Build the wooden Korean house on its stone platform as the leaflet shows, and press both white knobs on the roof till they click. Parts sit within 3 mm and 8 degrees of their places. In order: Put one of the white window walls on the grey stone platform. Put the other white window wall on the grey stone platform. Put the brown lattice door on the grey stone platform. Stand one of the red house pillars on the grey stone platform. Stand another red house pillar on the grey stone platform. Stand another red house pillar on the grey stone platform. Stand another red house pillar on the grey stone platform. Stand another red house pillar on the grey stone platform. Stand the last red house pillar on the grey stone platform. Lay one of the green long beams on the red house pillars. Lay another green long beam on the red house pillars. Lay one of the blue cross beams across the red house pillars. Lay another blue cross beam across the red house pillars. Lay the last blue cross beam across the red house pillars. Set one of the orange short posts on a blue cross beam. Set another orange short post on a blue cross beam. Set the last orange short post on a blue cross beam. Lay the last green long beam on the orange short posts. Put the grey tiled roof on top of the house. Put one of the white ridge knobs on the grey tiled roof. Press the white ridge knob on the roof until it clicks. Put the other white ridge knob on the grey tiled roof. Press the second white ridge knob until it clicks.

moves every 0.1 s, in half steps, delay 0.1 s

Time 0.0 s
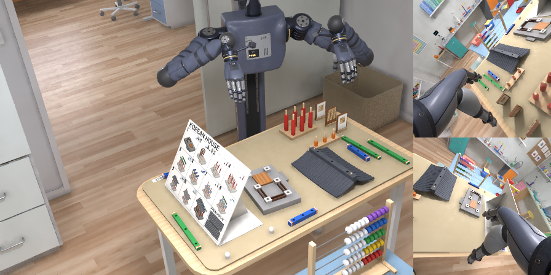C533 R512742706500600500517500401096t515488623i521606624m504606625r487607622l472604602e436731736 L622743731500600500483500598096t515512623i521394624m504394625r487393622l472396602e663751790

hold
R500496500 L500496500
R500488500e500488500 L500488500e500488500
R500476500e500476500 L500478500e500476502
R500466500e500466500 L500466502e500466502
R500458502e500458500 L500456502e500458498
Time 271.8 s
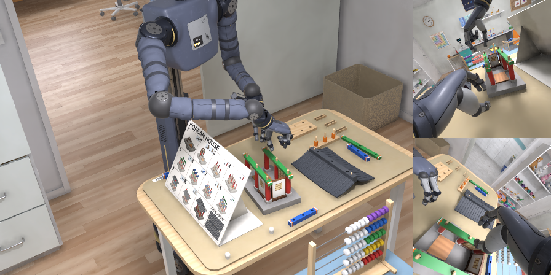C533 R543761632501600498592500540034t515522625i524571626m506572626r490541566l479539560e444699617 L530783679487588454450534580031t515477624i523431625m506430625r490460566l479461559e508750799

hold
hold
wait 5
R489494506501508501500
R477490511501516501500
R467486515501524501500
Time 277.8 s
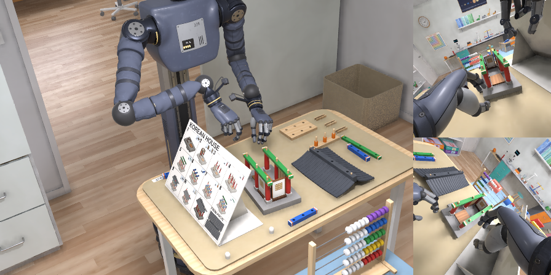C533 R500755649499600500575501433034t515522625i524571626m506572626r490541566l479539560e406715635 L528783676485588455453534581031t515477624i523431625m506430625r490460566l479461559e514743798

R530500516500492500500 L522500523501490498500 B500500478
R530500516500490500500 L520500524500490500500 B500500479
R529500514500490500500 L520500524500492500500 B500500480
R529500514498492499500 L520500521500492500500 B500500481
R529498513499492497500 L520500521500492500500 B500500483
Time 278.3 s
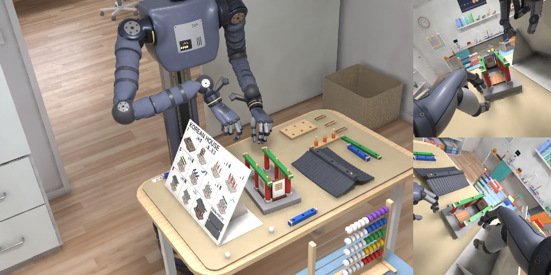C533 R500755649499600500575501434034t515522625i524571626m506572626r490541566l479539560e406715639 L528783677486588455453534581031t515477624i523431625m506430625r490460566l479461559e515741798

R527498514501492498500 L518500520500492500500 B500500484
R523500512500494500500 L517500519500492500500 B500500485
R520500511500494500500 L513502517500494500500 B500500486
R520500511500494500500 L513502517500494500500 B500500488
R518500508500494500500 L512500514500494500500 B500500489
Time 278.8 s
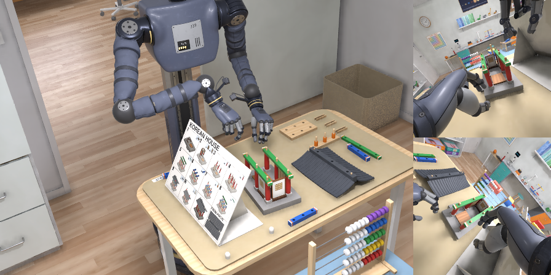C533 R502755649500600500576500434034t515522625i524571626m506572626r490541566l479539560e406716642 L528783677486588455452534581031t515477624i523431625m506430625r490460566l479461559e515739798

R517500507 L511498512500494500500 B500500491
R514500508500496500500 L511498512 B500500493
R512500508500496500500 L509500511500496500500 B500500495
R511500505500496500500 L508502509 B500500496
R509500505 L505500505500498500500
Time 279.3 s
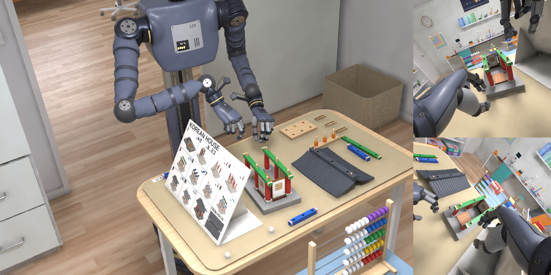C533 R503755650499600500576500435034t515522625i524571626m506572626r490541566l479539560e406717644 L529783678487588454451534580031t515477624i523431625m506430625r490460566l479461559e515737799

R505500504 L503500505
R503500503500498500500e503494497 L503500503500498500500
R504500501 L503500503
hold
hold
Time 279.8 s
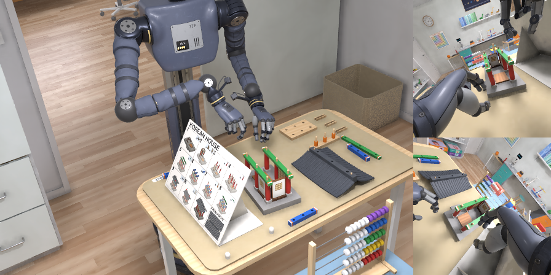C533 R504755650499600500577501436034t515522625i524571626m506572626r490541566l479539560e408716643 L530783679487588454450534580031t515477624i523431625m506430625r490460566l479461559e514737799

hold
R490504514498508499500
R477508531498516499500
R467516545499524498500
R459524549497528497500
R455532550497528497500
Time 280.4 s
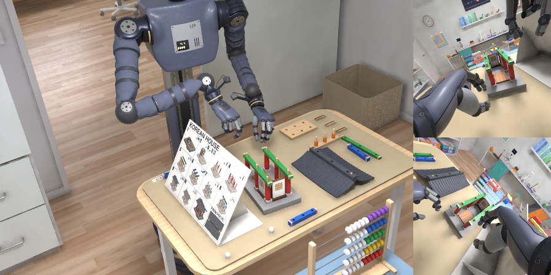C533 R499758657501600499568499427034t515522625i524571626m506572626r490541566l479539560e406722648 L530783679487588454450534580031t515477624i523431625m506430625r490460566l479461559e514737799

R457536548496526499500e488536534
R460542545498520499500e487530532
R463546544498516499500e483530532
R460548539498514499500e478528533
R459548534498514499500e474526532
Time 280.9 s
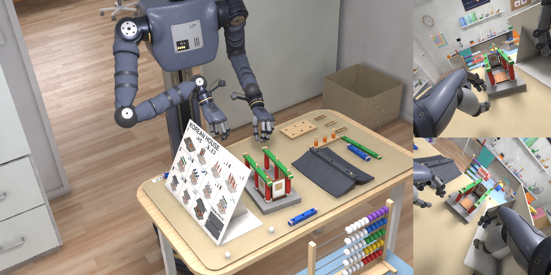C533 R489767668502600496553496415034t515522625i524571626m506572626r490541566l479539560e402730656 L530783679487588454450534580031t515477624i523431625m506430625r490460566l479461559e514736799

R456550531498514499500e470522531
R452550530498514499500
R447546527498512499500
R444544522496512499500
R439540512496514499500
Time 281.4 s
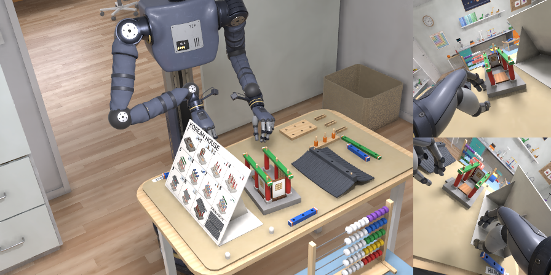C533 R476780677502600494542493409034t515522625i524571626m506572626r490541566l479539560e393735664 L530783679487588454450534580031t515477624i523431625m506430625r490460566l479461559e514737799

R435536502494514498500e448494516
R433528496492512498500e445486510
R432522491492510498500e443484509
R432518489492508498500e443480509
R431516487492508498500e444476507
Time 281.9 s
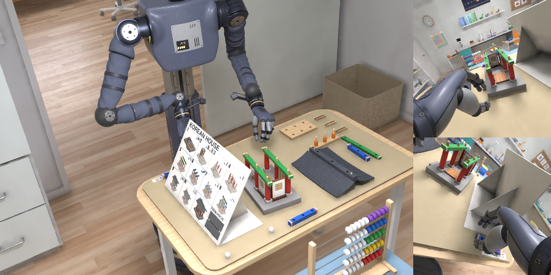C533 R459789677503599488531487406034t515522625i524571626m506572626r490541566l479539560e378734669 L530783679487588454450534580031t515477624i523431625m506430625r490460566l479461559e514736799

R432512477494506498500e442468500
R436510468e443460494
R454508471e458464492
R473504478
R489502489
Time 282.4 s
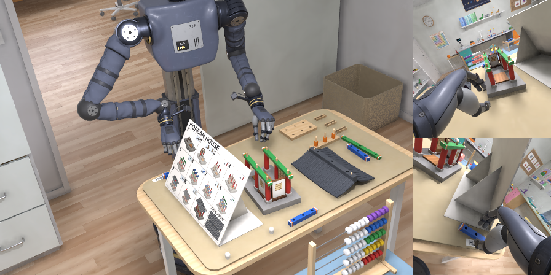C533 R442792671504599484527483405034t515522625i524571626m506572626r490541566l479539560e364725669 L530783679487588454450534580031t515477624i523431625m506430625r490460566l479461559e514737799

hold
R500500500
hold
L500500500
hold
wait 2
